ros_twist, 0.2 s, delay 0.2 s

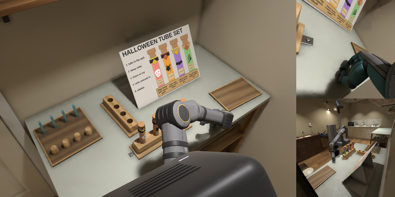R 336 -457 1, 5 -5 -100, 68 -73 7, 2, tips 14 28 90, 15 49 92, 5 36 57. Base. Camera -71 211 960, 55 -39 -74, -57 -82 0

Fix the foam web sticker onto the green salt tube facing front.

twist: {linear: {x: 0.001, y: 0.002, z: 0.006}, angular: {x: 0.00, y: 0.00, z: 0.00}}
gripper: {position: 0.000}
thumb: {thumb_x: 0.000, thumb_y: 0.000, thumb_z: 0.000}
index: {index_x: 0.000, index_y: 0.000, index_z: 0.000}
middle: {middle_x: 0.000, middle_y: 0.000, middle_z: 0.000}
cmd_vel: {linear: {x: 0.000, y: 0.000}, angular: {z: 0.00}}
